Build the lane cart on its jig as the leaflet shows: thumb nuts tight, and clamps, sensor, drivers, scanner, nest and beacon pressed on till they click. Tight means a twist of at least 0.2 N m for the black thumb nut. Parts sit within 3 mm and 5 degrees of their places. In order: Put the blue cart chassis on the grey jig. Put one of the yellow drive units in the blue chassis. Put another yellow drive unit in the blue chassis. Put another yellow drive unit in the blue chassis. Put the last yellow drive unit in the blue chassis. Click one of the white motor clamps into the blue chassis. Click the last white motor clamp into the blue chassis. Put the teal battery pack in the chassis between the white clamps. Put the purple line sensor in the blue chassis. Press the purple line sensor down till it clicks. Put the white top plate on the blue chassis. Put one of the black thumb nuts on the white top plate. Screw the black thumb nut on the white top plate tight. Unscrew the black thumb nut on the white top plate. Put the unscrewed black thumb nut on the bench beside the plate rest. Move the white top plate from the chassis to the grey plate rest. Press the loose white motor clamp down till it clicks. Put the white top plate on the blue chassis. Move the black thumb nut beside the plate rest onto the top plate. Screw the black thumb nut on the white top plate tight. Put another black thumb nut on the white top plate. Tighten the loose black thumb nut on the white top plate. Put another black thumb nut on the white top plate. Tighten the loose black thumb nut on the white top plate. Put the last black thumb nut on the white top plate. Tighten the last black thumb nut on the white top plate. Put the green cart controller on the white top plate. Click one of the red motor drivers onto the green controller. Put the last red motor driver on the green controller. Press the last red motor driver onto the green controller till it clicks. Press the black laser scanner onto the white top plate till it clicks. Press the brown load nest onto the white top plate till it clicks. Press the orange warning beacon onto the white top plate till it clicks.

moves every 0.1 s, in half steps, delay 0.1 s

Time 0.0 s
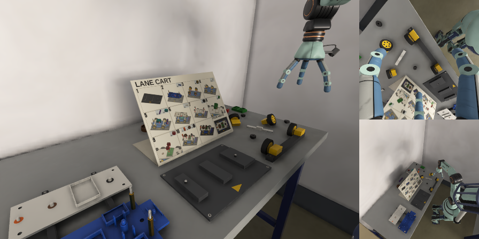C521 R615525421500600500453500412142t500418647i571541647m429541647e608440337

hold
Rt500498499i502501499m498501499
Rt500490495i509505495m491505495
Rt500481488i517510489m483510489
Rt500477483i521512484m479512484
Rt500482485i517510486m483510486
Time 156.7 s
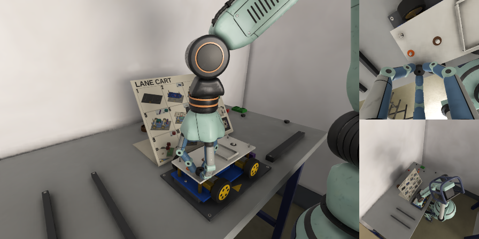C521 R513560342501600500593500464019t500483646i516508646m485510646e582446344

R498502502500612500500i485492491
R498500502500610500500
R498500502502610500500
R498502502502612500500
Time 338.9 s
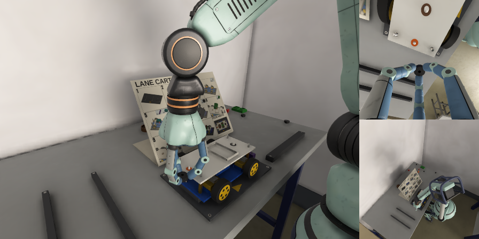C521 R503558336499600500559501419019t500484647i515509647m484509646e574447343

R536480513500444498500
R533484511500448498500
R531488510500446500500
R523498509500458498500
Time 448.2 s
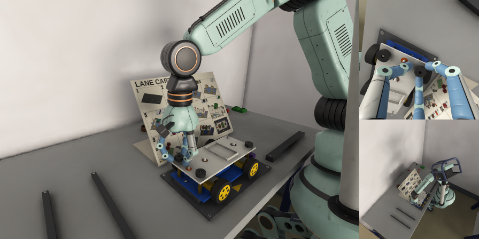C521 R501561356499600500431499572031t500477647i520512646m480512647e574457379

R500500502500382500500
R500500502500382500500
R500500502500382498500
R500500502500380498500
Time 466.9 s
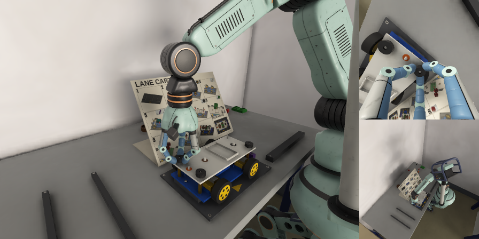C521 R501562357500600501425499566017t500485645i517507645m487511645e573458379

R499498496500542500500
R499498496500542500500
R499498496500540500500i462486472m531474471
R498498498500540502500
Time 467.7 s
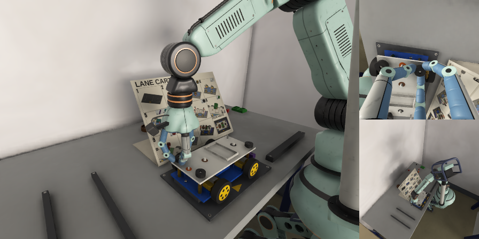C521 R501562356500600500469500595017t500485645i517506645m488512645e573458379

R500500500500500500500
Rt501526484i460489472m528471471
hold
Rt501526484i460490471m528471471
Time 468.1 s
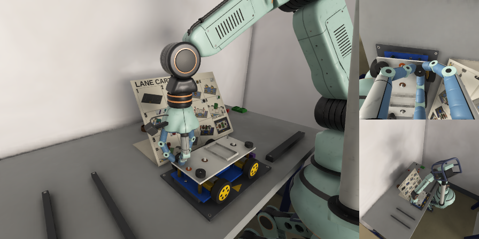C521 R501562356500600501471499596017t500485645i517506645m488511645e573458379

hold
Rt501525484i461488471m529472471
Rt500513494i481492490m516487490
Rt500499500i500499500m501500500
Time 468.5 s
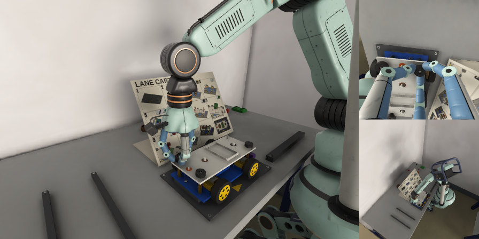C521 R501562356500600500471500596017t500485645i517507645m487510645e573458379

Rt500498500i502501500m498501500
Rt500496500i502503500m496501500
R500500500
hold
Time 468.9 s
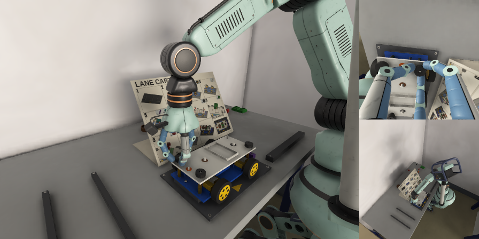C521 R501562356500600500472500596023t500482645i520507646m486513646e573458379

Rm498500500
Rt500498500i500502500m497500500
Rt500497501m496500501
R500498500i500502501
R500496500t500498501i501502501m498499501
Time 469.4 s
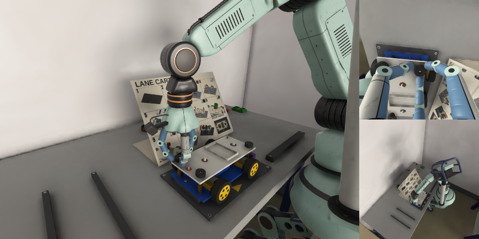C521 R501562356500600500472500596029t500478646i520510646m481513646e573458379

R500496500
R492480498500496500500i500501500
R482458498500492500500
R464454499500488500500
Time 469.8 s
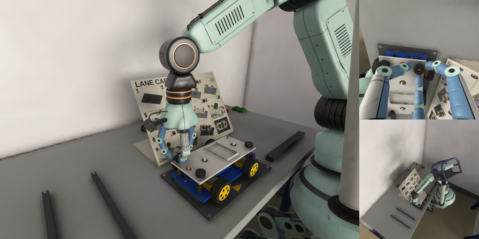C521 R500558356500600500470500595031t500477646i521512647m480512647e574457379

R445468499500486500500
R438486504500484500500
R443496511500480500500
R465500530502476500500
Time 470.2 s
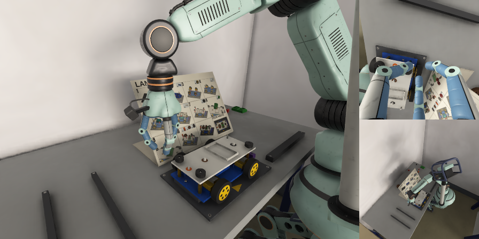C521 R488552357500600500459500591031t500476646i521512647m480512647e568461378

R497500553502472500500
R541498572500470500500
R578498585500470500500
R604498593500470500500
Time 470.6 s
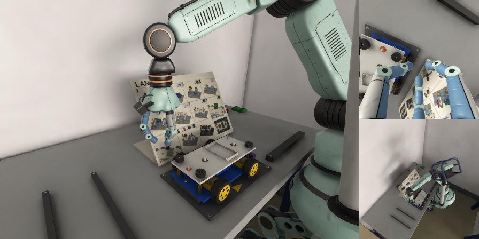C521 R491552369500600501441499580031t500476646i521512647m480512647e569461382

R613498595500472500500
R615500595502474500500
R617500597502472498500
R615498595503472496500
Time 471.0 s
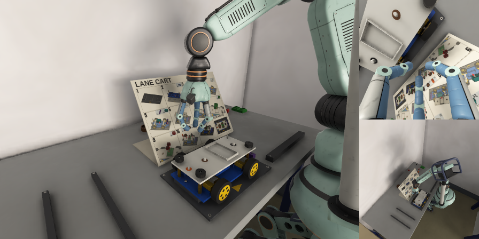C521 R516552390498600501425498566031t500476646i521512647m480512647e591450390

R615498595502472498500
R615500595500472498500
R615500595501474496500
R616500599503472496500
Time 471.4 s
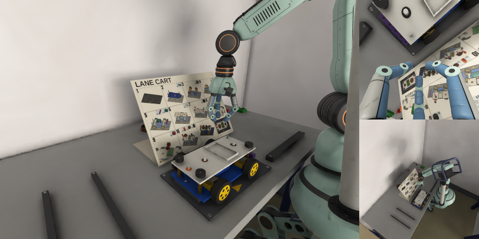C521 R541552411498600501412498548031t500476646i521512647m480512647e611445390

R615500597503472496500
R615500597503472496500
R614500601503472496500
R602500609505472497500
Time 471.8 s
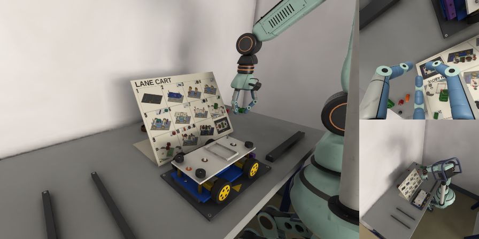C521 R566552432498600501404498528031t500476646i521512647m480512647e620443382

R588504620505470497500
R559506632503470496500
R528508644503470496500
R504512652503470496500
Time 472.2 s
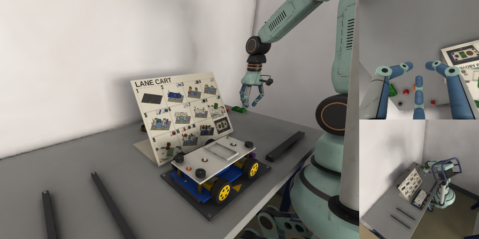C521 R582553459498600501400498506031t500476646i521512647m480512647e613444387

R489514653502472498500
R481514651502472498500
R479514651504472499500
R479516651504472499500
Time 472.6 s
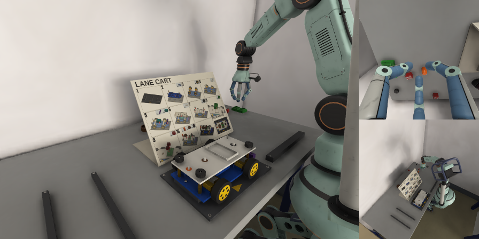C521 R580555491499600501401499484031t500476646i521512647m480512647e604453413

R477516652504472499500
R479514645504474501500
R480514637504476501500
R483520625504476501500
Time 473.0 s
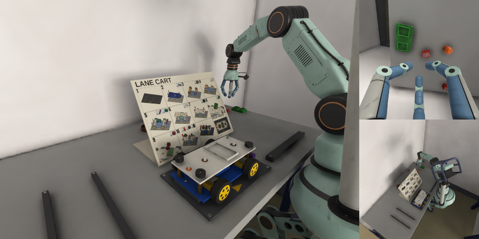C521 R575558523499600502407500464031t500476646i521512647m480512647e599471438

R484532609502478500500
R487542583502482500500
R492542547504488501500
R496532522504494501500
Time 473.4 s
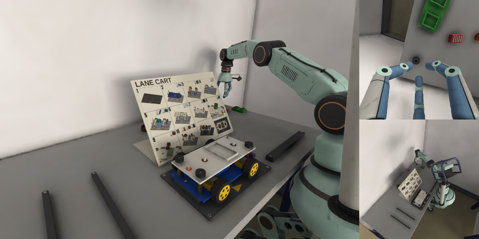C521 R573565544499600502414500450031t500476646i521512647m480512647e597498458

R497514505502498500500
hold
hold
hold
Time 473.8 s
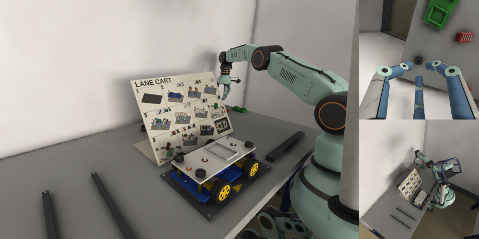C521 R572567545499600503414501448031t500476646i521512647m480512647e597503460

hold
R499522506t500496500i504502500m496502500
R498542508500498498500
R498550508
R499542504
